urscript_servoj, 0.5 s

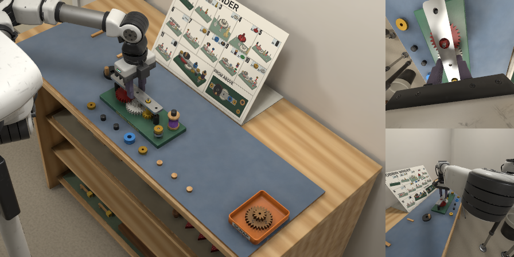R joints -63 99 86 123 81 88 34, 644 8 87, 0 0 -100, 100 -6 0, 31. Torso joints 596. Base. Camera -184 -929 1235, 53 45 -72, 69 -72 5
servoj([-1.1040, 1.7239, 1.5019, 2.1416, 1.4058, 1.5416, 0.5912])
rq_move(182)
set_torso([0.596])
set_base([0.000, 0.000, 0.0000])

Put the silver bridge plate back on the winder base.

servoj([-1.1012, 1.7215, 1.5077, 2.1468, 1.4114, 1.5374, 0.5841])
rq_move(196)
